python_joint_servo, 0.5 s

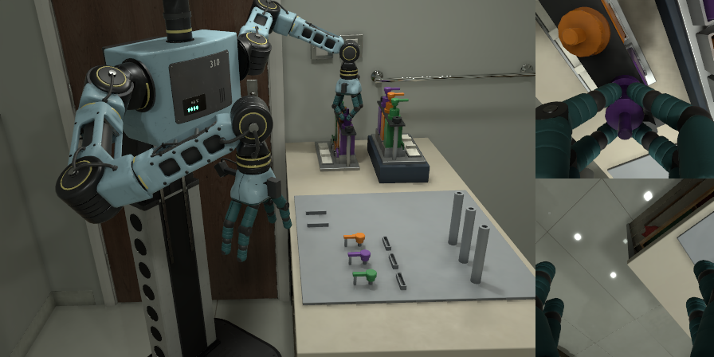R joints 55 45 -44 104 70 -114 -44, 470 -231 247, 0 0 -100, 0 100 0, 112, tips 19 -66 131, 19 66 131, -19 66 131, -19 -66 131. L joints 63 130 -91 103 103 -65 159, 157 629 183, 0 0 -100, 99 16 -1, 3, tips 19 9 130, 19 -10 130, -19 -10 130, -19 10 130. Torso joints 788. Base. Camera 980 -804 720, -58 69 -43, 78 63 -4
right.servo_j([0.961, 0.778, -0.764, 1.823, 1.218, -1.989, -0.775])
right.gripper.move(0.112)
right.move_thumb(0.019, -0.066, 0.131)
right.move_index(0.019, 0.066, 0.131)
right.move_middle(-0.019, 0.066, 0.131)
right.move_ring(-0.019, -0.066, 0.131)
left.servo_j([1.108, 2.275, -1.596, 1.798, 1.793, -1.143, 2.768])
left.gripper.move(0.003)
left.move_thumb(0.019, 0.009, 0.130)
left.move_index(0.019, -0.010, 0.130)
left.move_middle(-0.019, -0.010, 0.130)
left.move_ring(-0.019, 0.010, 0.130)
torso.move(0.788)
base.move(0.000, 0.000, 0.000)

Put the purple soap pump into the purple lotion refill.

left.servo_j([1.109, 2.273, -1.606, 1.796, 1.791, -1.134, 2.766])
left.gripper.move(0.000)
left.move_thumb(0.018, 0.005, 0.128)
left.move_index(0.022, -0.004, 0.127)
left.move_middle(-0.016, -0.003, 0.127)
left.move_ring(-0.016, 0.003, 0.127)
